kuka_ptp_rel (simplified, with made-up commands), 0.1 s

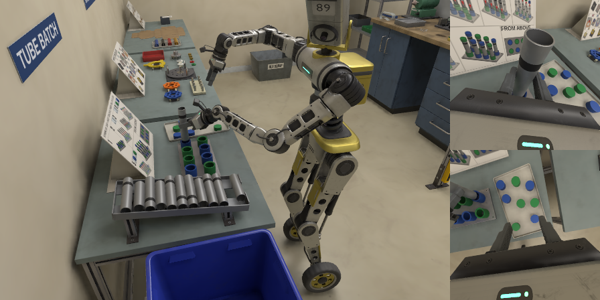R joints 96 77 -90 110 81 -74 30, 473 -362 1067, 42 3 -91, 7 -100 0, 56. L joints 47 -3 -57 68 4 -40 36, 619 -128 965, 78 -47 -42, -51 -86 0, 35. Torso joints 466. Base. Camera 576 1165 1665, -9 -83 -55, -99 13 -4

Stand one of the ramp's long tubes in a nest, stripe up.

L: PTP_REL {A1 -0.37, A2 -0.19, A3 0.00, A4 -0.76, A5 -0.51, A6 0.80, A7 0.15}
L: GRIP(24.7)
